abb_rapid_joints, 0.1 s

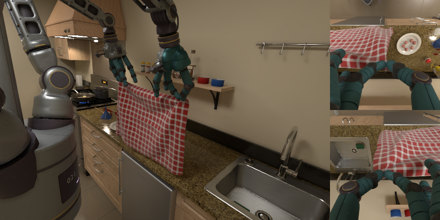R joints -18 25 24 104 -31 46 -79, 618 178 493, 27 28 -92, -71 70 1, 0, tips 0 -18 232, 37 124 232, 0 8 236, -37 124 232. L joints 41 -32 -4 131 -19 54 -84, 241 555 497, 17 17 -97, -70 71 1, 0, tips 0 18 231, 37 -125 232, 0 -8 234, -37 -124 232. Torso joints 284. Camera 541 -620 669, 2 95 -31, 100 0 7
T_ROB_R: MoveAbsJ [-17.5,25.3,23.9,103.8,-31.2,46.0,-79.1], vmax, fine, tool0;
T_ROB_R: g_MoveTo 0.0;
T_ROB_R: Set_thumb [0.0,-18.3,232.5];
T_ROB_R: Set_index [36.8,124.1,232.2];
T_ROB_R: Set_middle [0.0,8.5,235.7];
T_ROB_R: Set_ring [-36.8,124.3,232.2];
T_ROB_L: MoveAbsJ [41.1,-32.2,-3.9,131.0,-19.4,53.8,-84.3], vmax, fine, tool0;
T_ROB_L: g_MoveTo 0.0;
T_ROB_L: Set_thumb [0.0,18.3,231.1];
T_ROB_L: Set_index [36.8,-124.5,232.1];
T_ROB_L: Set_middle [0.0,-7.9,233.7];
T_ROB_L: Set_ring [-36.8,-124.4,232.2];
Set_torso [283.6];

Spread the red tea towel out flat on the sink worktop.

T_ROB_R: MoveAbsJ [-16.0,21.2,25.5,105.1,-28.5,47.9,-81.1], vmax, fine, tool0;
T_ROB_R: Set_thumb [0.0,-5.9,227.9];
T_ROB_R: Set_index [36.9,124.8,232.1];
T_ROB_R: Set_middle [0.0,-10.8,227.1];
T_ROB_R: Set_ring [-36.9,123.9,232.4];
T_ROB_L: MoveAbsJ [40.6,-36.2,-3.0,130.0,-18.5,59.5,-84.3], vmax, fine, tool0;
T_ROB_L: Set_thumb [0.0,9.7,227.4];
T_ROB_L: Set_index [36.9,-125.2,231.3];
T_ROB_L: Set_middle [0.0,6.9,226.8];
T_ROB_L: Set_ring [-36.9,-125.0,231.4];
